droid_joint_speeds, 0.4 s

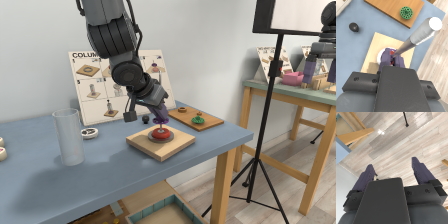R joints -30 8 -19 115 28 -84 -8, 238 -196 189, 0 0 -100, 0 -100 0, 94. L joints 6 66 -89 83 23 12 46, 224 372 102, 47 -47 -75, -70 -71 0, 13. Torso joints 786. Base. Camera -340 463 320, 92 -18 -35, -19 -98 1

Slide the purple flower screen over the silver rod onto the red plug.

[0.00, 0.00, 0.00, 0.00, 0.00, 0.00, 0.00, 0.00, -0.04, -0.22, 0.03, -0.32, 0.01, 0.11, 0.02, 0.94, 0.000, 0.000, 0.000, 0.000]
